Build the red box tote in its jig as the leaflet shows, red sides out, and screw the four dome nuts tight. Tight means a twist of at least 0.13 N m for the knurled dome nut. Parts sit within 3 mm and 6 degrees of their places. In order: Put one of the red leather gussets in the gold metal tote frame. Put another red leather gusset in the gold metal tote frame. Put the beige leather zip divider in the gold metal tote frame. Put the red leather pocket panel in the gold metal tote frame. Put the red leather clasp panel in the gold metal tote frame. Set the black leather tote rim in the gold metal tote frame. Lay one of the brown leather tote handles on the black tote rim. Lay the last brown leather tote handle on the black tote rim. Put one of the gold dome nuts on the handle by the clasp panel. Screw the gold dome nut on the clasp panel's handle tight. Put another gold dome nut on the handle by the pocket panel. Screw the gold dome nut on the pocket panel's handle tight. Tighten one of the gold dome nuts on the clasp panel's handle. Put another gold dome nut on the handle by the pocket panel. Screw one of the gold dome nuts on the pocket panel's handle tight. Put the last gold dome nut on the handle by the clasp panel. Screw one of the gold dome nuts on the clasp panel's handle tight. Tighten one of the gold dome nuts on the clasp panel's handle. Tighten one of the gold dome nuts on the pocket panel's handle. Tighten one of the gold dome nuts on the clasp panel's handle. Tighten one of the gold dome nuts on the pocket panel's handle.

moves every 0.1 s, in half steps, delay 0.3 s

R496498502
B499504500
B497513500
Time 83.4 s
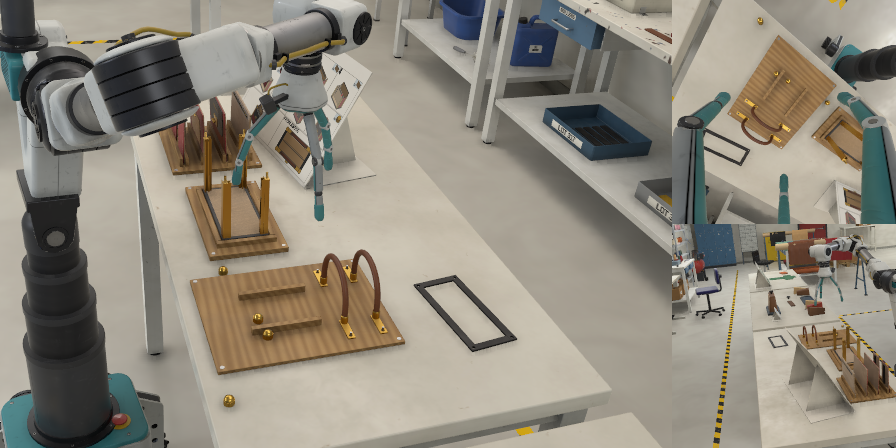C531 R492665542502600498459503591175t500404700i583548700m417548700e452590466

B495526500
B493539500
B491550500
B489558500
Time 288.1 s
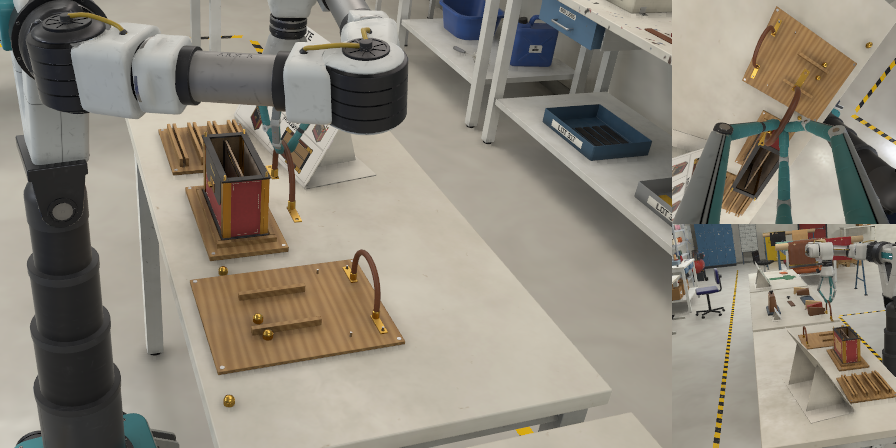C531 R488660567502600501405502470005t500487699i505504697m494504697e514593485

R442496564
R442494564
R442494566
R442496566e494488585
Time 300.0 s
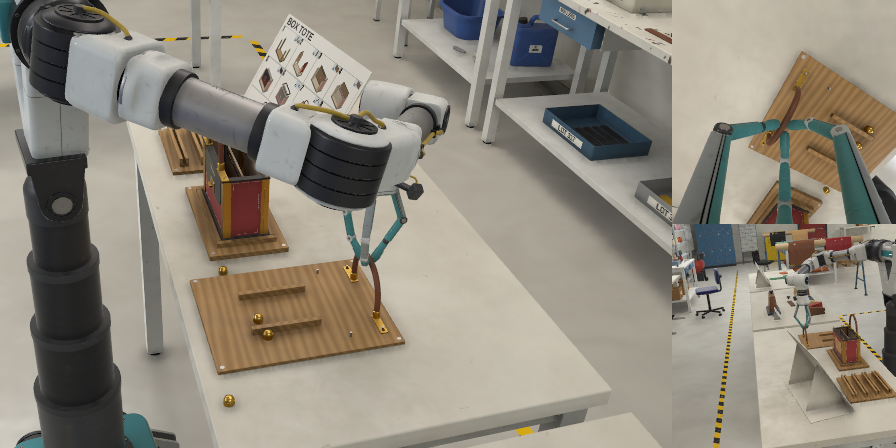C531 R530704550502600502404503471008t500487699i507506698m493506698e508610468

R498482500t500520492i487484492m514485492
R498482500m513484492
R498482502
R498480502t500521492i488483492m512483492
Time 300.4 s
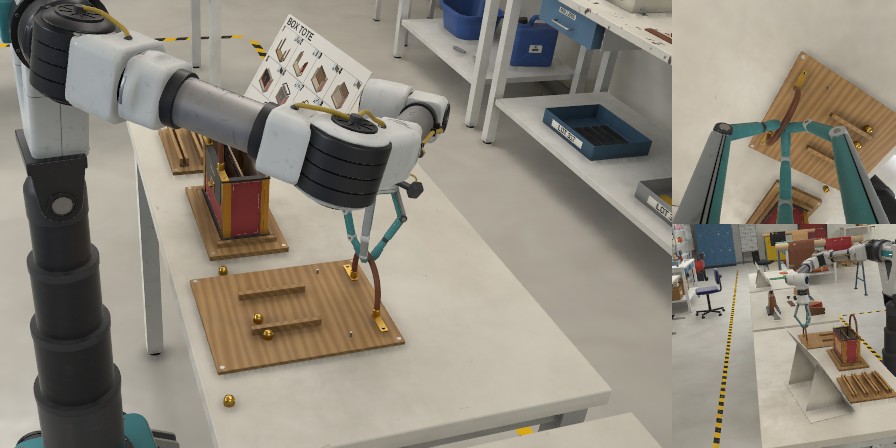C531 R530703550502600502404503471005t500488698i504506697m495506697e508610468

R496474502
R496468502i489482493
R494464504
R492462505i490482493m511483493
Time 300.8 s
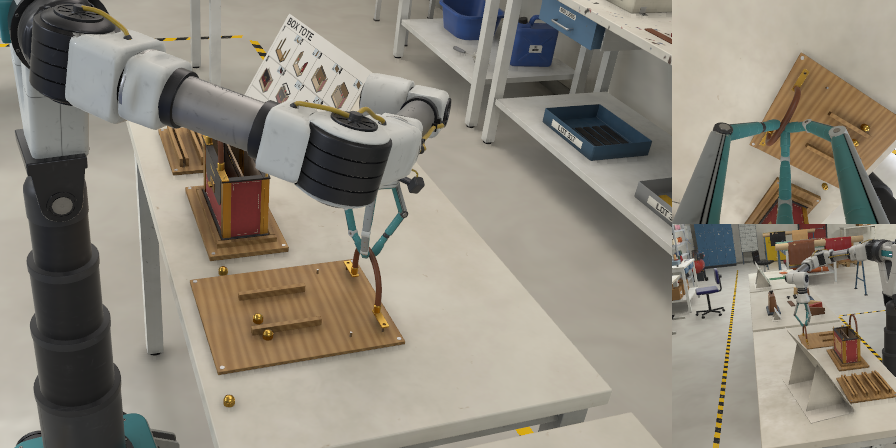C531 R530700550502600502404503471005t500487699i505505697m495505697e508609468

R492464505
R494472502m510483494
R496482502e500488496
Rt500523491i491483493m509483493
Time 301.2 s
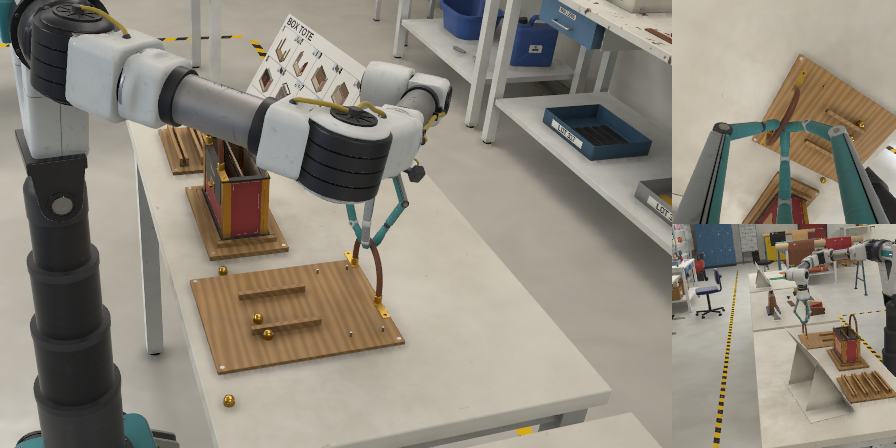C531 R529695551502600502404503471005t500487699i505504697m495504697e508608467

hold
Ri492482493m508483493
hold
R496496500i493482494m507483494
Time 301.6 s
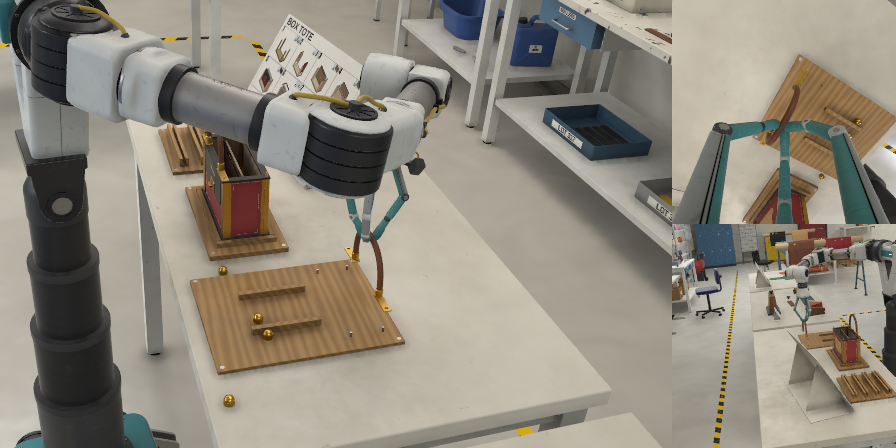C531 R529693551502600502404503471005t500486699i505504697m495504697e509606467

R496492500
R492486503
R490474505i493483494m506483494
R486464507
R483452511
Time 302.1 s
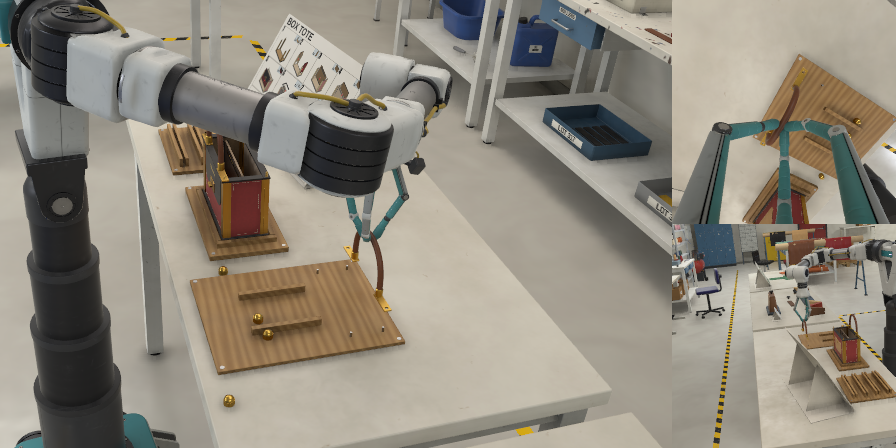C531 R529692551502600502404503471005t500486699i505503697m495504697e509605467

R477442512
R473430514
R471422516
R469418518
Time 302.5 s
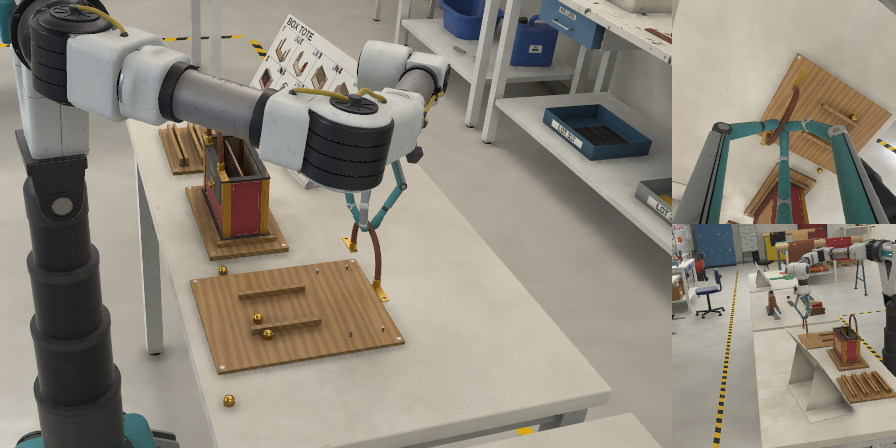C531 R527687552502600502404503471005t500486699i505503697m495503697e509604467

R467418522
R462422529
R456426535498502502500
R449438546e513468537
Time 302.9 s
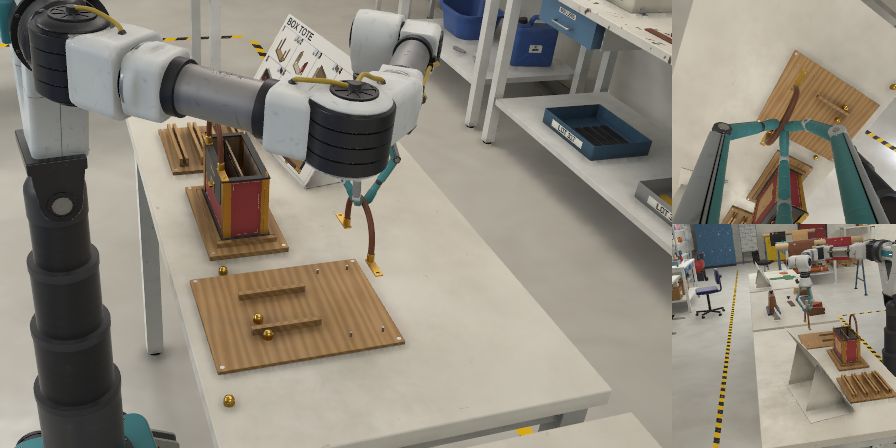C531 R523675554502600502404503471005t500486699i505503697m495503697e509600468

R446450554
R442464560t500525490i494483494
R440474564
R440484568
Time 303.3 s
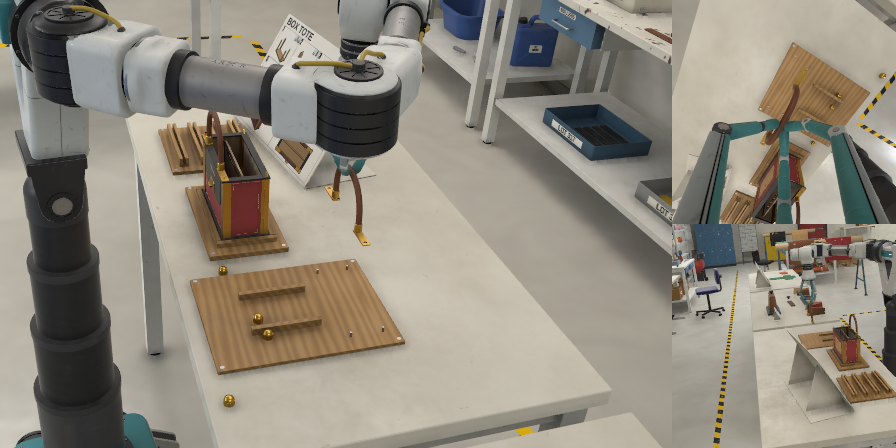C531 R517664560502600502404502471005t500486699i505503697m495503697e511595473

R441492570
R439496572
R439496572502500502500
R439496572
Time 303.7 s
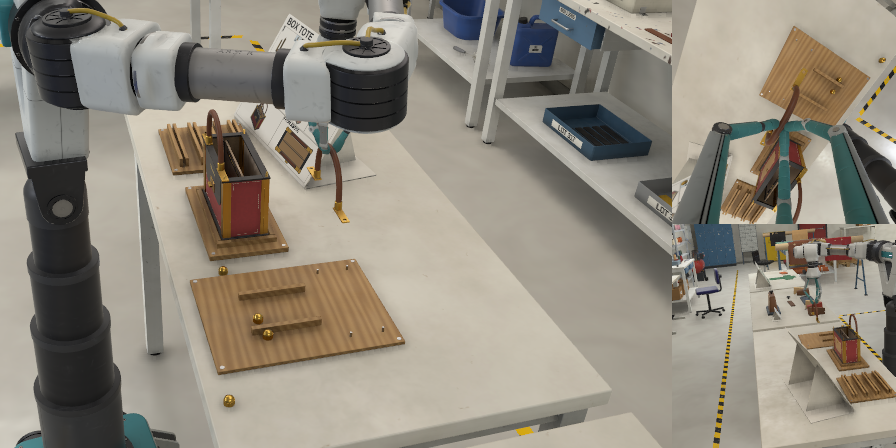C531 R508660570502600501404502471005t500486699i505503697m495503697e514592484

R441496570
R441496570
R441496570
R441496570
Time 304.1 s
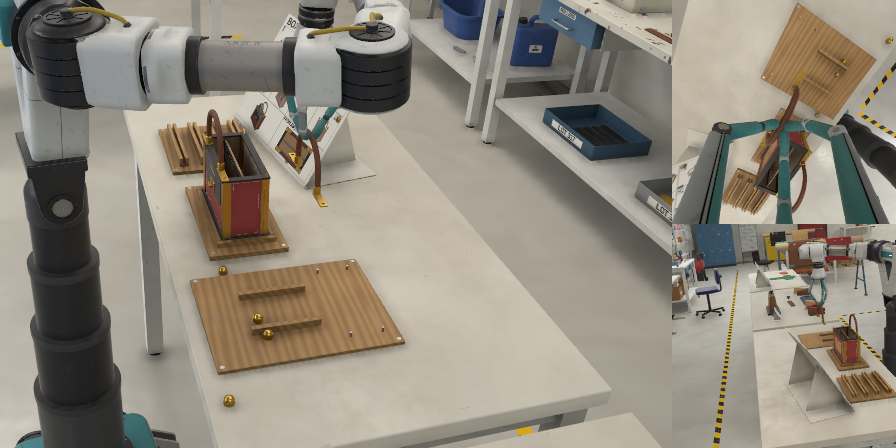C531 R498660582501600501404501471005t500486699i505503697m495503697e516591496

R441496570
R441494572
R443496572
R441498572
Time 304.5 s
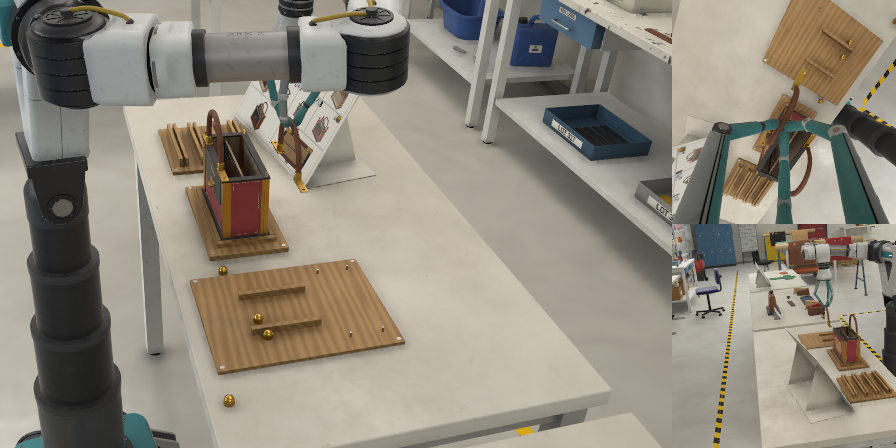C531 R489659593501600501404501471005t500486699i505503697m495503697e516591510

R443502572
R448506568
R456512563
R465516552
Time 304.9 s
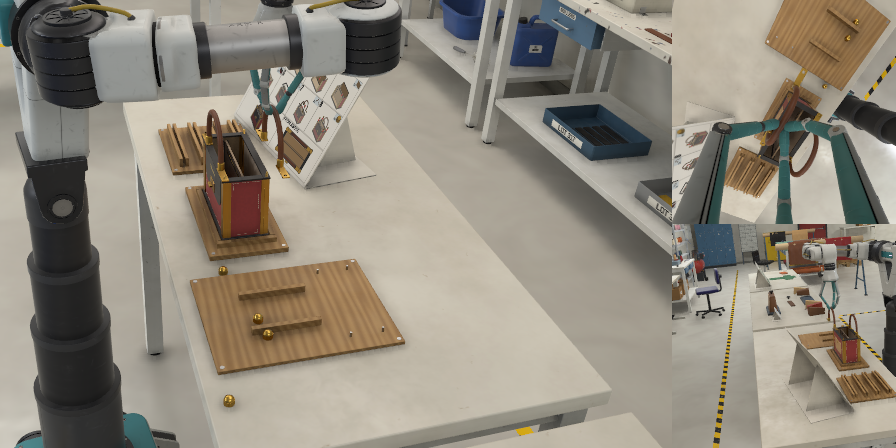C531 R480659604501600501404501471005t500486699i505503697m495503697e514590524

R473518542t500526489i494483495m505483495
R482514529
R489510521
R493506513
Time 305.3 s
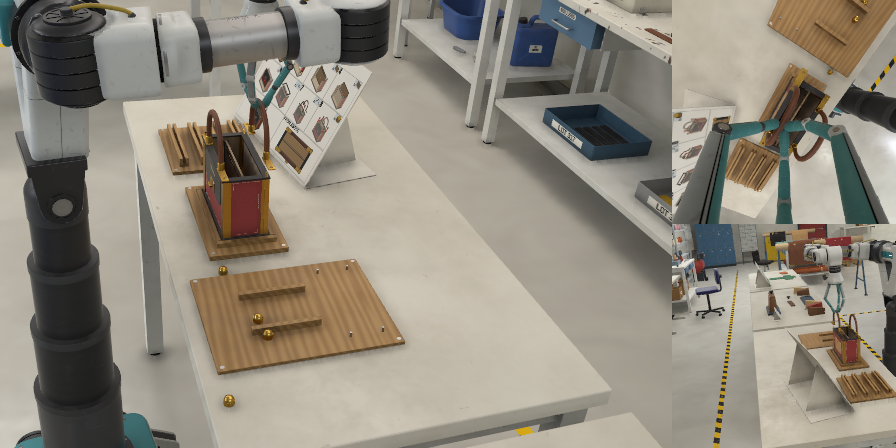C531 R474661614501600501404501471005t500486699i505503697m495503697e511591536

hold
R496500502
hold
hold
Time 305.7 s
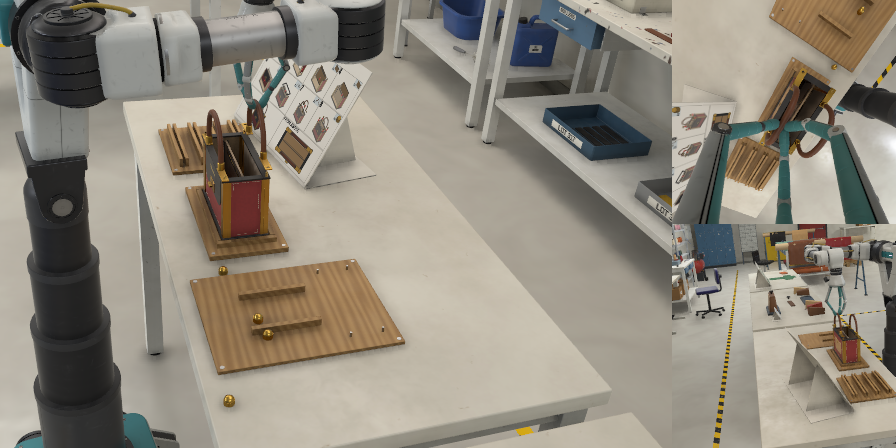C531 R472663618501600502404501471005t500486699i505503697m495504697e510592540

R498500500
R498502500
R498502500498500502500
R498504500
R496504502
R496506502
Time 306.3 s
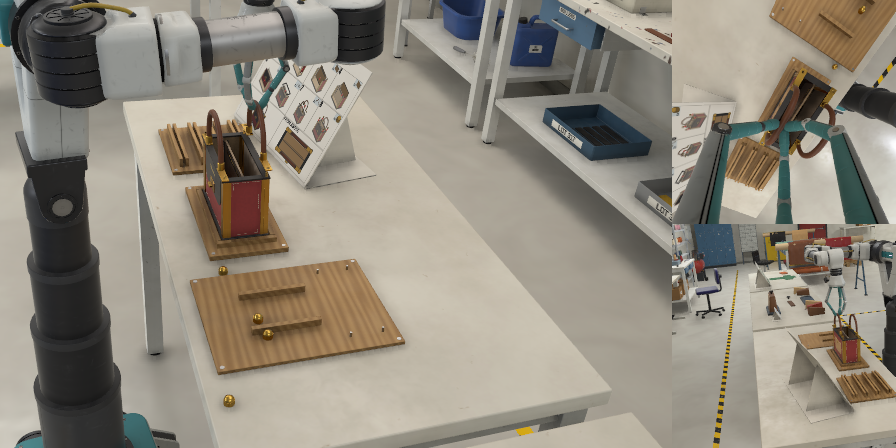C531 R472664618501600502404501471005t500486699i505503697m495504697e510592540

R496506502
R496506500
R498506500
R498506500
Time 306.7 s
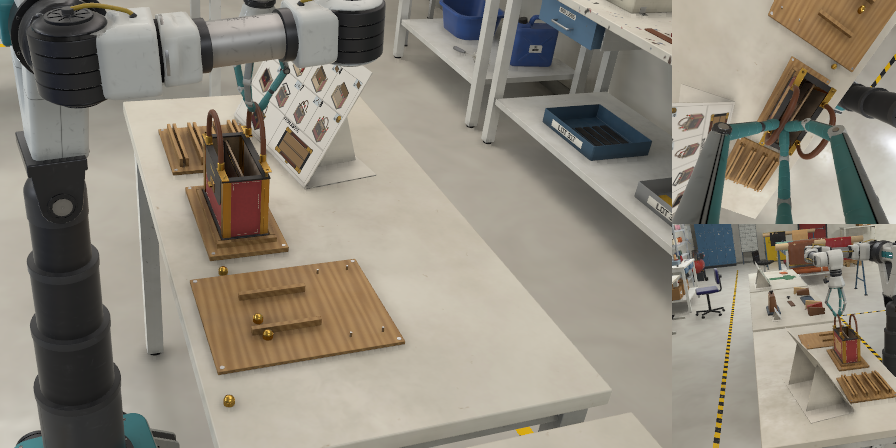C531 R472665618500600501404500471005t500486699i505503697m495504697e510593540

R498506500
R496506502
R496508502
R496508502
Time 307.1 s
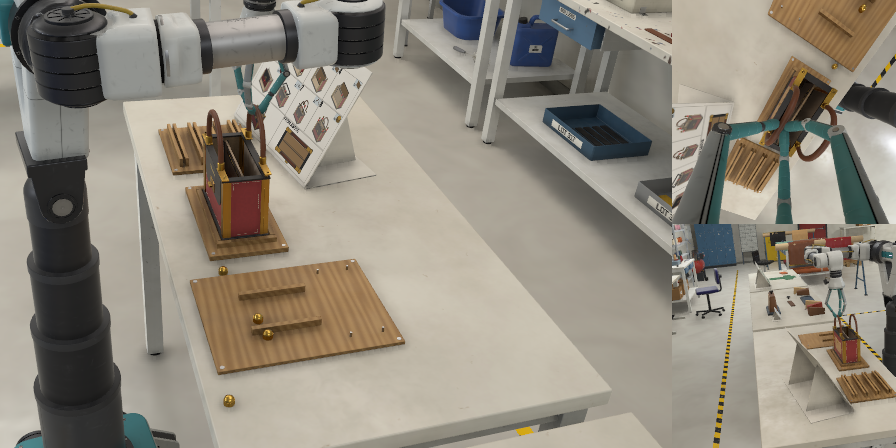C531 R472666618499600501404500471005t500486699i505504697m495504697e510594540

hold
hold
hold
Rt500513496i496492498m503492498
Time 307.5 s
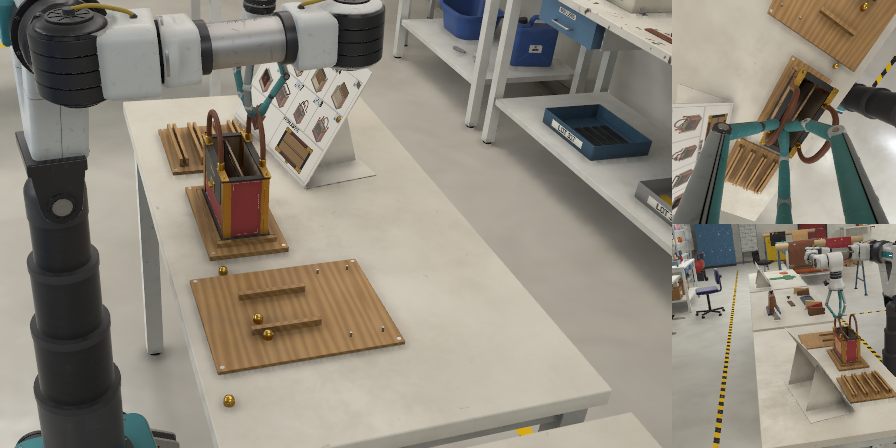C531 R472668618499600501404500471005t500486699i505503697m495504697e510595540

Rt500500501i500500501m500500501
Rt500499500i501500500m499500500
Rt500499500i502500500m498500500
Rt500499499i502500499m498500499
Rt500498500i503501500m497501500
Rt500491500i513507501m487506501
Rt500485500i517509502m483509502
Rt500487500i516509501m484509501
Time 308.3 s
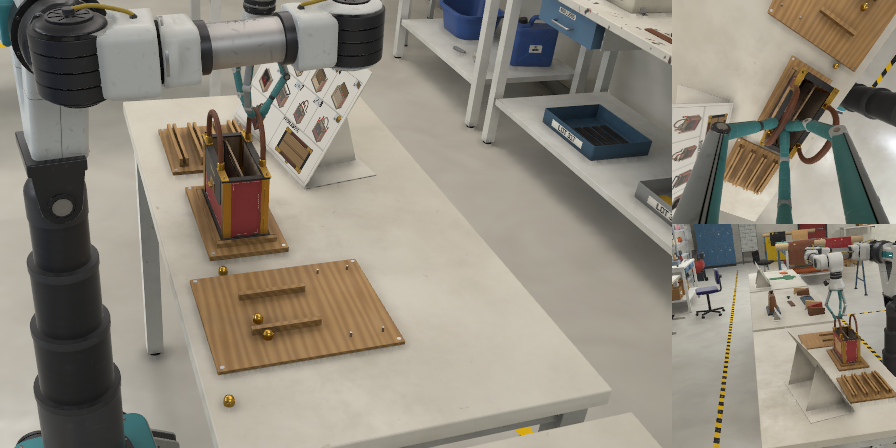C531 R472668618500600501404500471009t500483699i507505698m493505698e510595540

Rt500494500i510505501
Rm496503500
hold
Rm499500501
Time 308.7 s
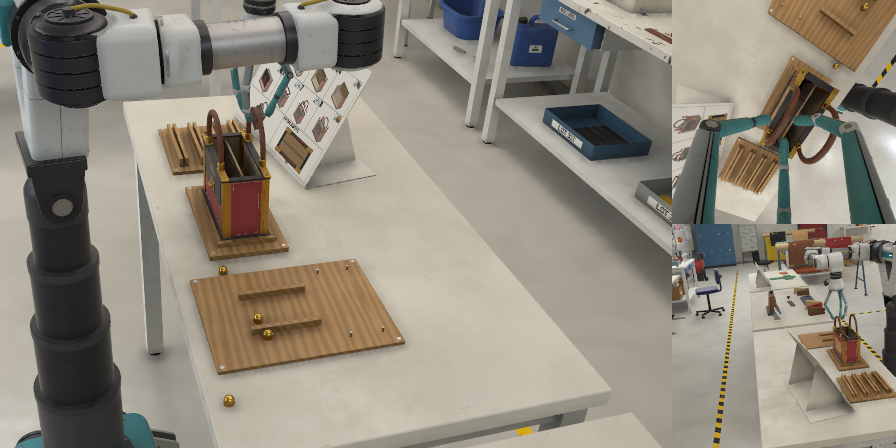C531 R472668618500600501404500471043t500469699i522513699m477513699e510595540

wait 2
R496492500
R496482500
R496470500
R496464500
R496468498
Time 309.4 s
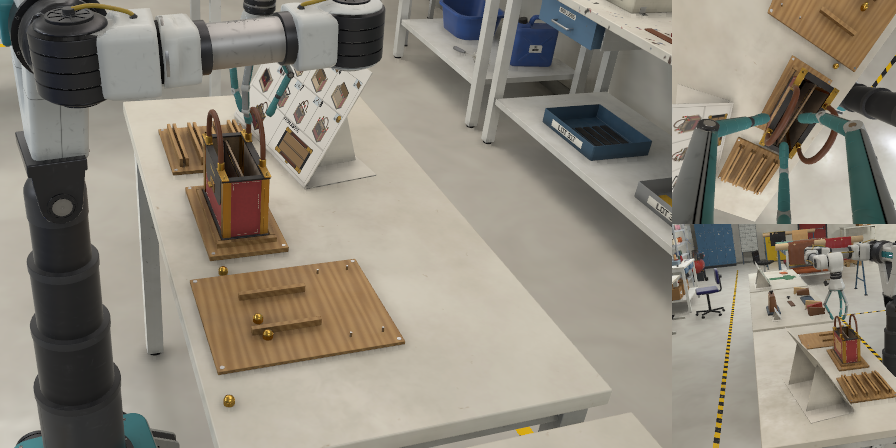C531 R472668618500600501404500471050t500468699i527515700m473515700e510595540

R498474494
R497478484500502500500
R496478474
R493480460500506500500
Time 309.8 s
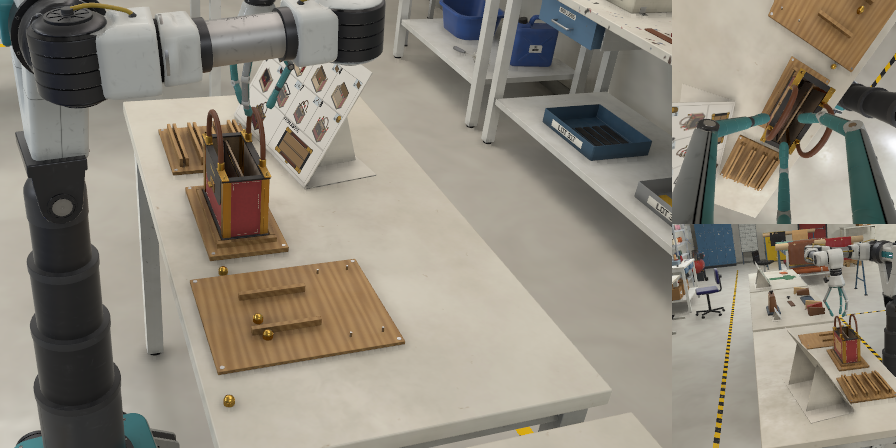C531 R472663618500600501404500471050t500468699i527515700m473515700e510592540

R492482448500512498500t500502500i497499500m503498500e513484457
R490488435498516498500t500508500i492496500m508496500
R487492425498518498500t500511500i491495500m505497500
R484498419498518500500t500505499i493496498m507496498
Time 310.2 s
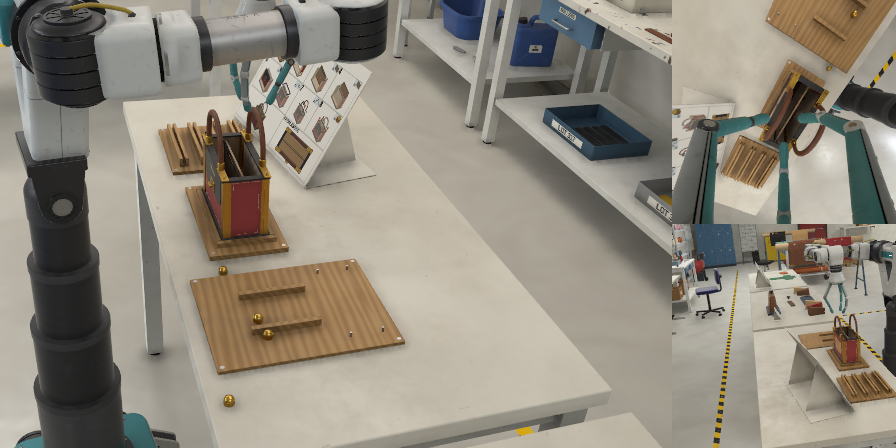C531 R472660614500600501404500473050t500468699i527515700m473515700e511591537

R486500419500516500500t500501500i499499500m502499500
R486502419500516500500t500499500i500499500
R484504417498516500500t500509499i491494498m509495498
R484506417498518500500t500501500i499499500m502499500
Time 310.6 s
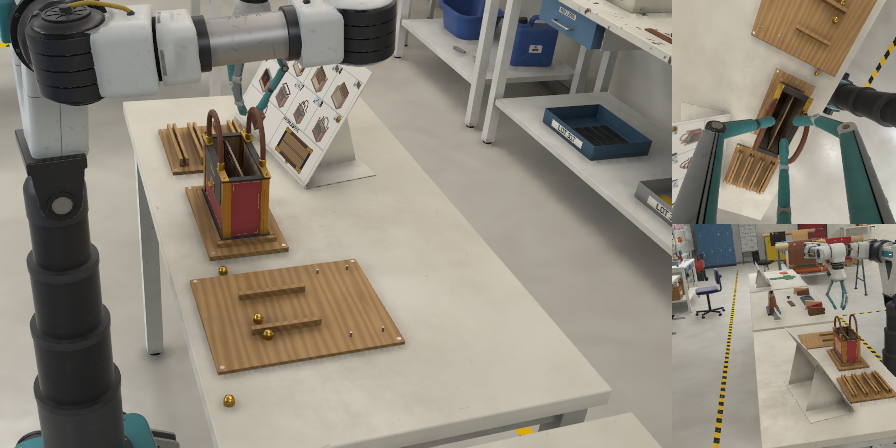C531 R470659602501600501402501482032t500478699i518511699m480512699e513589528

R482508417498518500500t500501500i497499499m504498499
R484510419498518500500t500498501i504503501m496502501
R485514421498516498500i502502501m498501501
R485522423498516498500
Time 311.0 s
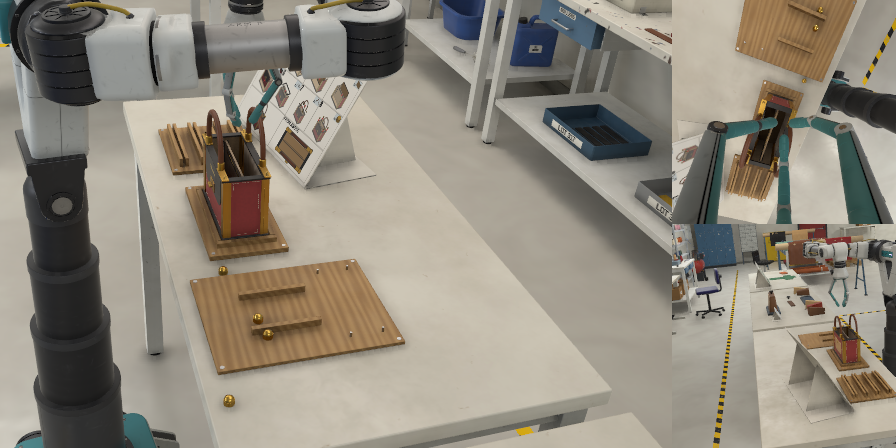C531 R468659589501600501400501491019t500482698i513507698m486508698e515589516

R485532427500518498500
R488544435500518500500
R488556445500518500500
R489566459498516500500e499534458
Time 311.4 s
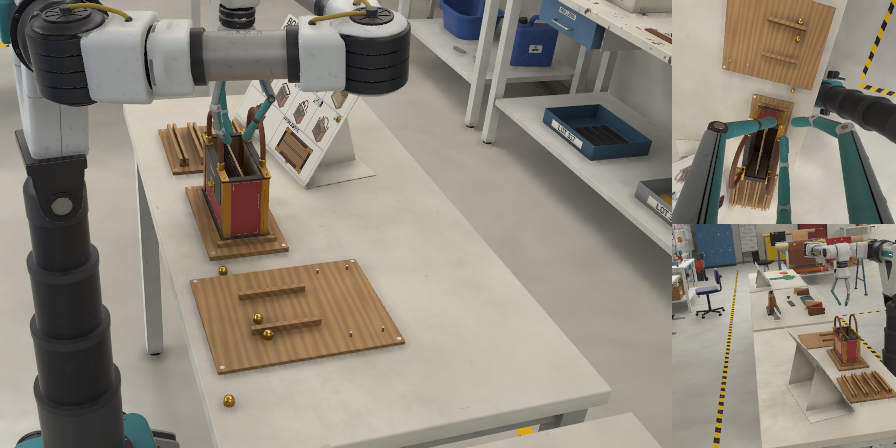C531 R466662575502600501400502500027t500480699i517510699m483510700e516590506

R490574473498516500500
R491578487498518498500
R492582497500518498500
R494584502500514498500
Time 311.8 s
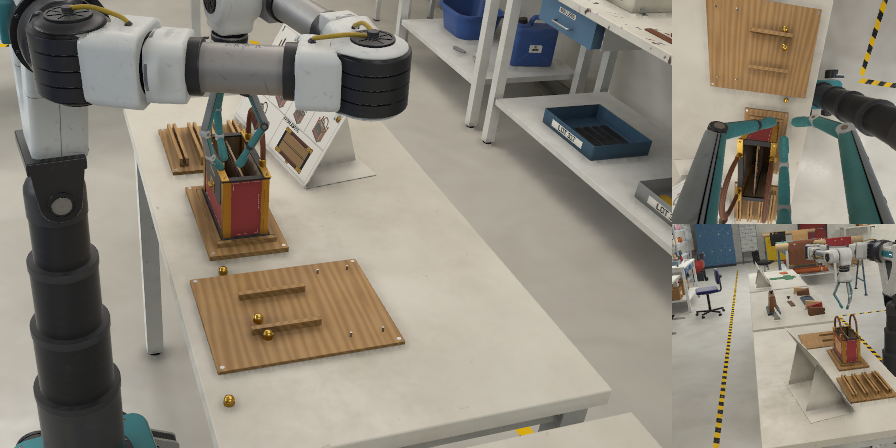C531 R464670565502600501401502511027t500480699i517510699m483510700e516595497

R496584506500510500500
R496584506e498546498
R496584506
R494584506
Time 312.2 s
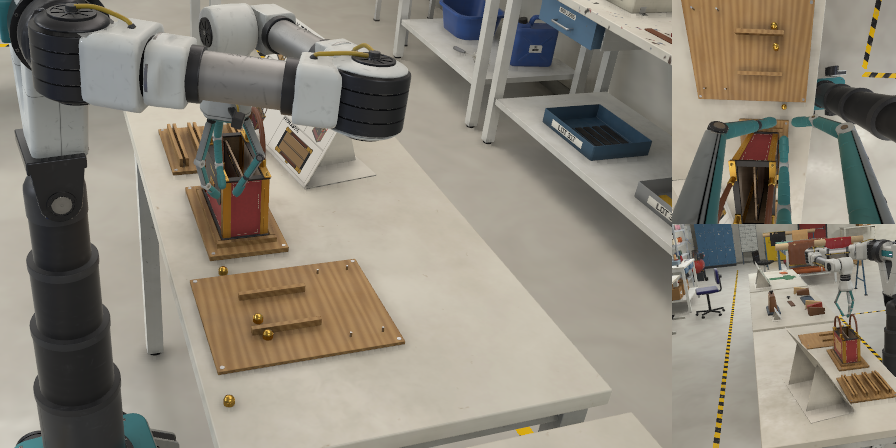C531 R463683563503600500402503520027t500480699i517510699m483510700e516602497

R494582506
R494582506
R494580506
R494576506e492538503
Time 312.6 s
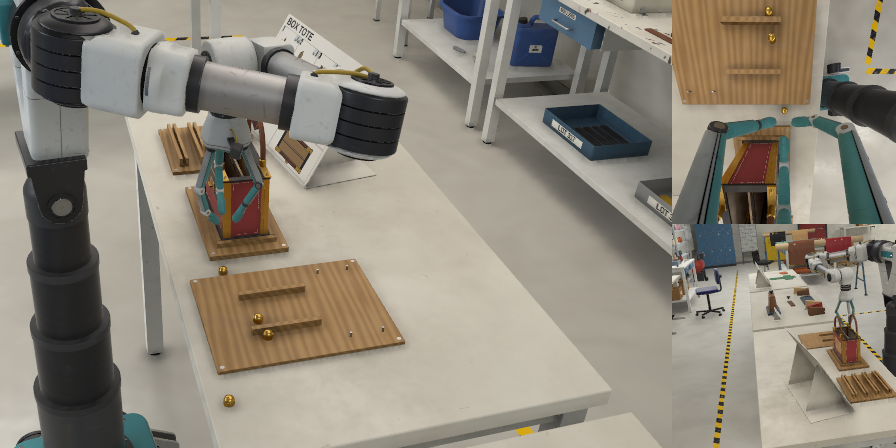C531 R463697564502600500403502522027t500480699i517510699m483510700e516610498

R496568504
R496558504
R496548502
R496534502
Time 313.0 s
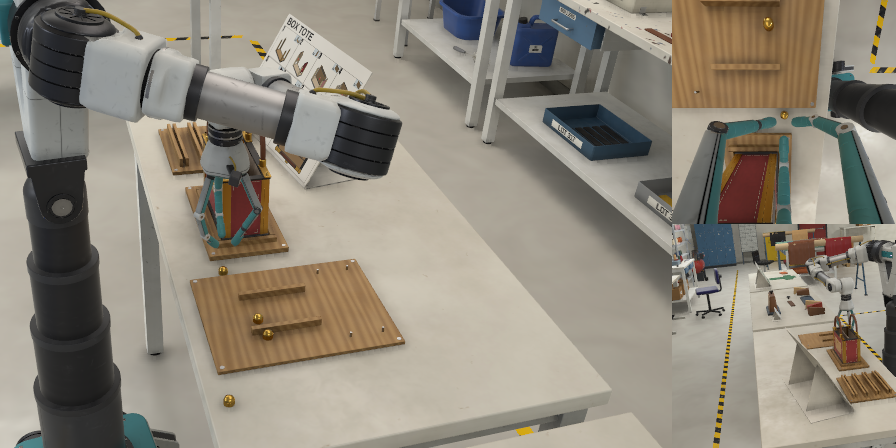C531 R463711565502600500403502522027t500480699i517510699m483510700e514618499

R496524502
R496512502
hold
hold
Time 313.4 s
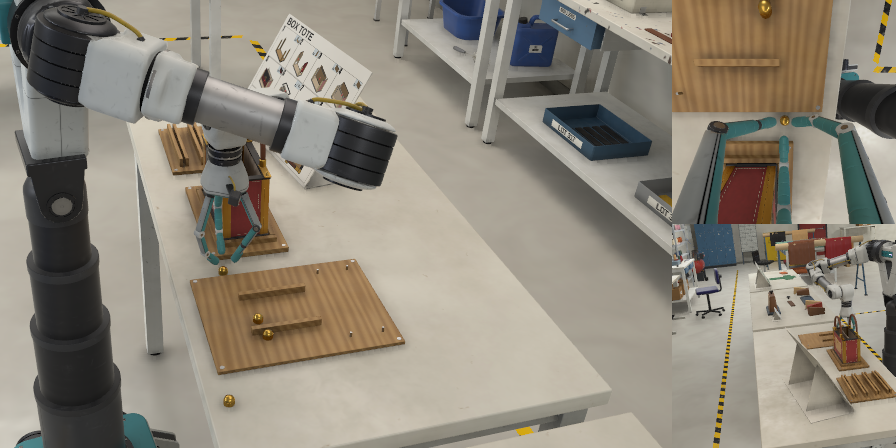C531 R463720566502600500403502522027t500480699i517510699m483510700e513623500

hold
R496504500
R496510500
R496516500
R496516500
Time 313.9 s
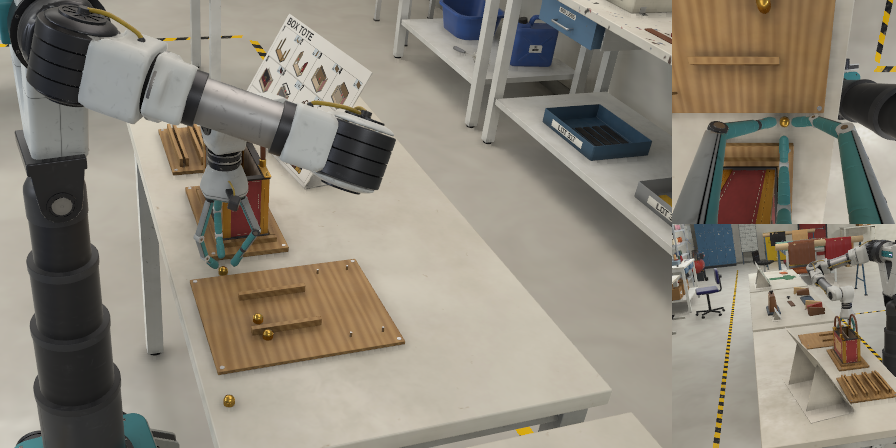C531 R462721566502600500403502522027t500480699i517510699m483510700e513624500

R496518500
R496518500
R496516500
R498510500
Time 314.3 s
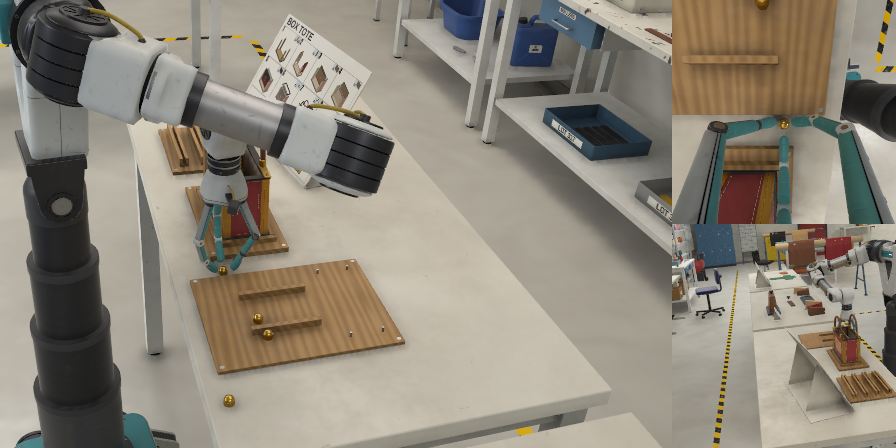C531 R462724566502600500403502522027t500480699i517510699m483510700e513625501

hold
R498502502
Ri501499500
hold
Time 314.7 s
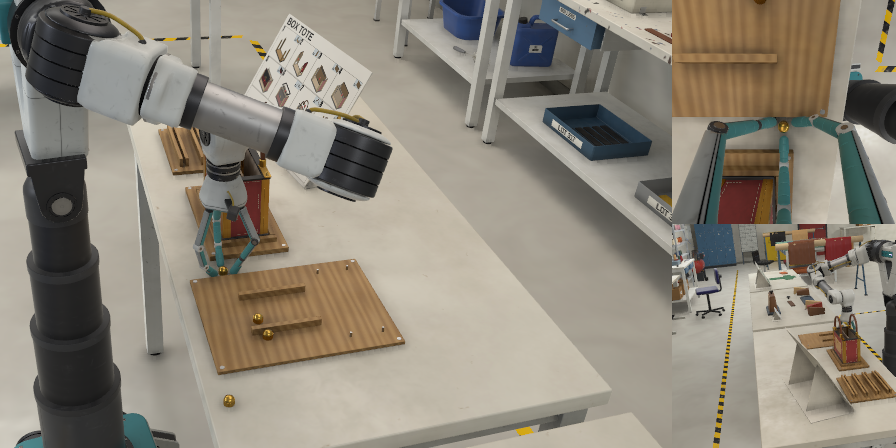C531 R462727566502600500403502522027t500480699i517510699m483510700e512627501

hold
Rt500502500i498498500m502499500
Rt500505500i496497500m504498500
hold
Rt500505500i496498500m504498500
Rt500505500i496498500m504498500
Ri496498500m504498500
